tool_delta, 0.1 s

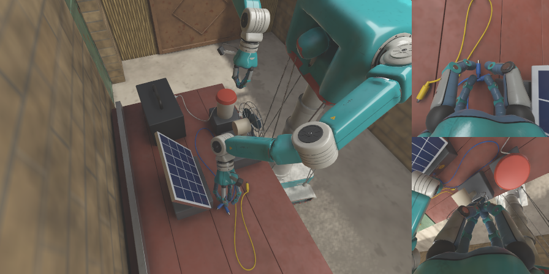R 119 543 639, -13 97 -22, 84 22 49, 0, tips 0 -4 123, 6 0 123, 0 4 123, -6 0 124. L 73 793 298, 8 77 -64, -33 -58 -74, 25, tips 0 19 123, 19 0 123, 0 -19 123, -19 0 123. Base. Camera 848, -1 80 60, 100 1 0

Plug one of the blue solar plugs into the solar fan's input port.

R500500500t500530474i461500459m500461459r540500458 L498494521496497493501t500500500i500500500m500500500r500500500 B500500500
